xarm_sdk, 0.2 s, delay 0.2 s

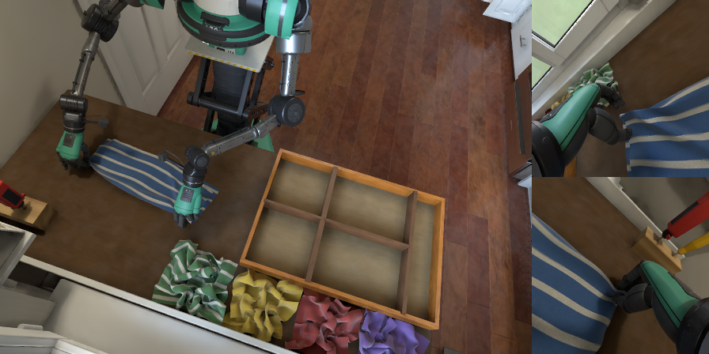R 525 -335 755, 0 -1 -100, 100 0 0, 0, tips 15 37 124, 21 48 125, 4 46 124, -12 47 122, -28 88 110. L 585 73 776, -1 0 -100, -100 -1 1, 47, tips 15 -15 124, 24 -77 125, 6 -78 125, -10 -40 66, -21 -39 60. Base. Camera 901 366 1764, -47 -8 -88, -30 95 7
right.set_servo_cartesian([524.9, -335.4, 754.9, -179.7, 0.3, 89.8])
right.set_gripper_position(0)
right.move_thumb(15.1, 36.6, 124.2)
right.move_index(21.4, 48.1, 124.9)
right.move_middle(3.6, 46.5, 124.5)
right.move_ring(-12.2, 47.0, 121.7)
right.move_little(-28.0, 87.8, 109.7)
left.set_servo_cartesian([584.9, 73.5, 776.4, 179.5, 0.2, -89.7])
left.set_gripper_position(418)
left.move_thumb(14.7, -15.3, 124.3)
left.move_index(23.6, -77.2, 125.4)
left.move_middle(6.3, -77.7, 125.2)
left.move_ring(-10.0, -40.0, 66.1)
left.move_little(-21.5, -39.2, 59.5)
base.move(0.0, 0.0, 0.0)

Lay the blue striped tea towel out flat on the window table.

right.set_servo_cartesian([525.1, -335.3, 755.0, -179.7, 0.3, 89.8])
right.move_thumb(18.7, 66.7, 109.6)
right.move_index(18.6, 30.0, 115.5)
right.move_middle(4.6, 39.6, 120.1)
right.move_ring(-12.2, 47.9, 121.8)
right.move_little(-27.8, 88.2, 109.8)
left.set_gripper_position(408)
left.move_thumb(14.8, -15.8, 124.3)
left.move_index(23.6, -76.9, 125.3)
left.move_middle(6.3, -76.8, 125.2)
left.move_ring(-10.0, -40.5, 66.4)
left.move_little(-21.0, -39.2, 60.0)
